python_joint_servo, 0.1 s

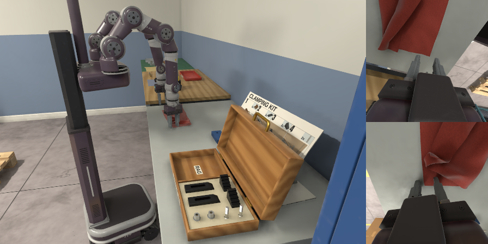R joints 6 38 65 76 -22 1 -76, 341 -219 14, 0 0 -100, 100 4 0, 34. L joints -23 42 46 80 0 11 -75, 391 50 64, 1 0 -100, -99 14 -1, 35. Torso joints 881. Base. Camera -162 -1335 572, 41 82 -40, 89 -46 -1
right.servo_j([0.102, 0.670, 1.139, 1.324, -0.392, 0.010, -1.321])
right.gripper.move(0.034)
left.servo_j([-0.398, 0.725, 0.805, 1.401, -0.003, 0.200, -1.312])
left.gripper.move(0.035)
torso.move(0.881)
base.move(0.000, 0.000, 0.000)

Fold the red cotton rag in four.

right.servo_j([0.101, 0.678, 1.135, 1.321, -0.392, 0.013, -1.321])
right.gripper.move(0.035)
left.servo_j([-0.399, 0.725, 0.803, 1.400, -0.001, 0.205, -1.313])
